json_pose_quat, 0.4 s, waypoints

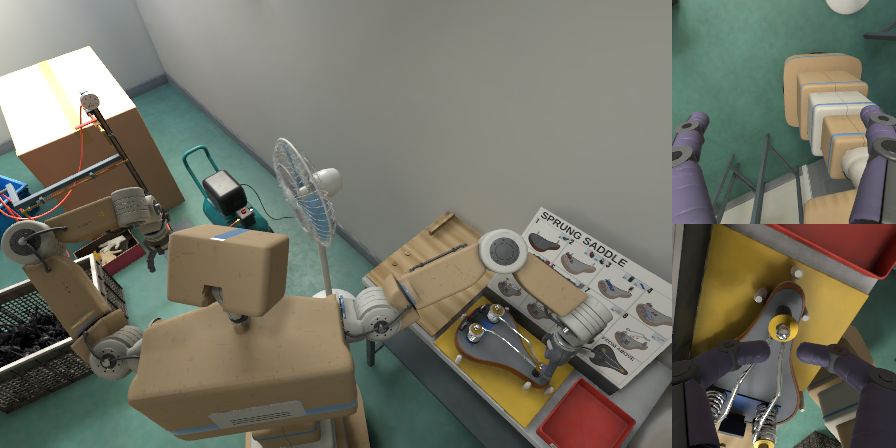R -58 -708 138, 0 1 -100, -80 60 1, 20, tips 0 -19 129, 0 18 130. L 331 238 264, 0 0 -100, 0 -100 0, 126, tips 0 75 146, 0 -74 147. Base. Camera -374 -193 1203, 63 -3 -77, -13 -99 -7
{"right": {"position": [-0.058, -0.708, 0.138], "rotation": [0.000, 0.449, -0.894, -0.003], "gripper": 0.020, "thumb": [0.000, -0.019, 0.129], "index": [0.000, 0.018, 0.130]}, "left": {"position": [0.331, 0.238, 0.264], "rotation": [0.001, -1.000, 0.000, 0.001], "gripper": 0.126, "thumb": [0.000, 0.075, 0.146], "index": [0.000, -0.074, 0.147]}, "base": [0.000, 0.000, 0.000]}

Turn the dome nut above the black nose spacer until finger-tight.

{"right": {"position": [-0.059, -0.710, 0.106], "rotation": [0.000, 0.459, -0.888, -0.001], "gripper": 0.019, "index": [0.000, 0.017, 0.130]}, "left": {"rotation": [0.000, -1.000, 0.000, 0.001]}}
